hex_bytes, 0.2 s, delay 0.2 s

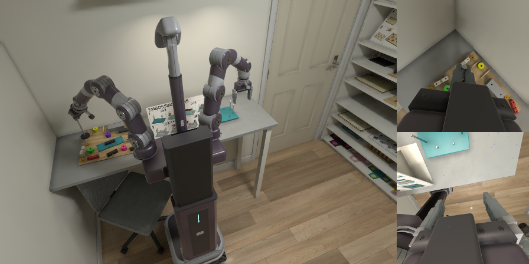R 232 842 1295, 0 100 0, 94 0 34, 94. L -805 857 1198, -55 77 34, 53 0 85, 9. Base. Camera 1094, -3 65 76, 100 5 0

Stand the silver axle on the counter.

80080080080080080000079F6787B787B803765FFF800800800
